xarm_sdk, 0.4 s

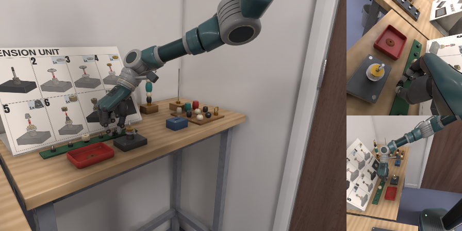R 554 -196 877, 0 0 -100, 24 97 0, 4, tips 16 34 124, 16 61 125, 7 44 68, -10 41 60, -22 40 55. Base. Camera 26 254 1154, 54 -78 -31, -82 -57 2
arm.set_servo_cartesian([554.4, -196.3, 877.4, -179.9, -0.2, 166.2])
arm.set_gripper_position(32)
arm.move_thumb(16.4, 33.6, 124.3)
arm.move_index(15.5, 60.7, 125.3)
arm.move_middle(6.7, 43.8, 68.4)
arm.move_ring(-9.7, 41.2, 60.4)
arm.move_little(-21.8, 40.3, 54.7)
base.move(0.0, 0.0, 0.0)

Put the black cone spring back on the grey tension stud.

arm.set_servo_cartesian([563.3, -189.7, 876.4, -179.9, -0.2, 166.2])
arm.set_gripper_position(2)
arm.move_thumb(15.4, 37.6, 123.3)
arm.move_index(16.4, 57.7, 124.5)
arm.move_middle(6.6, 43.7, 68.2)
arm.move_ring(-9.7, 41.3, 60.2)
arm.move_little(-21.6, 40.4, 54.7)
base.move(-0.1, 0.0, 0.0)
